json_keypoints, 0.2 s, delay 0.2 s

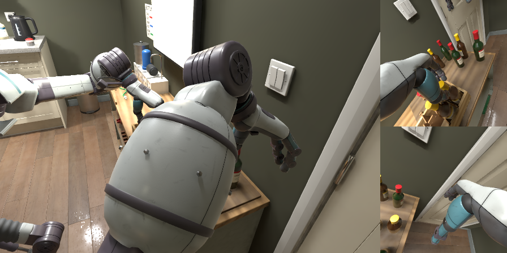R 852 -172 1069, 0 0 -100, 100 0 0, 119, tips 21 -13 152, 30 130 154, 6 130 155. L 621 182 963, 4 -3 -100, -94 34 -5, 30, tips 21 -32 153, 30 -83 154, 5 -82 154. Base. Camera 637 -504 1397, 16 83 -54, 99 -17 4
{"right": {"points": [851.9, -172.1, 1188.8, 782.6, -172.1, 1068.7, 921.6, -172.1, 1068.9], "thumb": [21.3, -13.5, 151.9], "index": [30.0, 129.6, 153.6], "middle": [5.7, 130.2, 154.5]}, "left": {"points": [616.3, 186.4, 1083.1, 597.1, 191.0, 962.1, 644.5, 174.0, 964.4], "thumb": [20.7, -31.6, 152.9], "index": [30.1, -83.0, 154.4], "middle": [5.4, -81.8, 154.0]}, "base": [0.0, 0.0, 0.000]}

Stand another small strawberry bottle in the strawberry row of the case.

{"right": {"points": [851.8, -172.1, 1188.9, 782.5, -172.0, 1068.8, 921.5, -172.1, 1069.0]}, "left": {"points": [616.5, 186.4, 1093.0, 596.0, 191.5, 971.9, 646.0, 173.5, 974.3], "thumb": [21.7, -31.6, 152.9], "index": [30.1, -84.4, 154.5], "middle": [5.5, -84.2, 154.0]}, "base": [0.2, 0.0, 0.000]}
